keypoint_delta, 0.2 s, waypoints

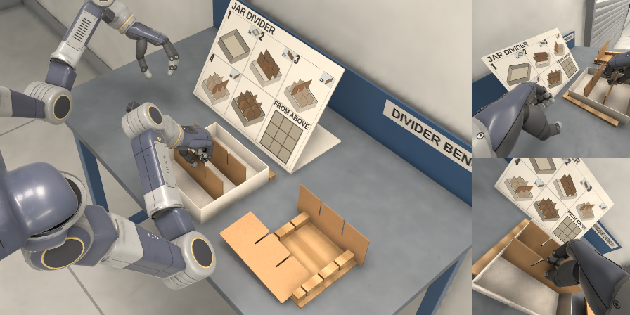R -92 991 953, 10 100 -1, 77 -7 63, 0, tips 15 39 125, 24 53 126, 6 53 126, -10 43 57, -22 41 52. L -199 912 1203, 16 89 -42, -98 11 -14, 41, tips 15 -19 124, 21 -75 125, 4 -75 125, -12 -76 122, -27 -78 109. Base. Camera 1074, 0 72 70, 100 0 0

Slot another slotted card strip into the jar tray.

R499500500t500502500i499499500m500499500r500500500l501499500 L500500500t499500500i500499500m500500500r500500500l500500500 B500500500
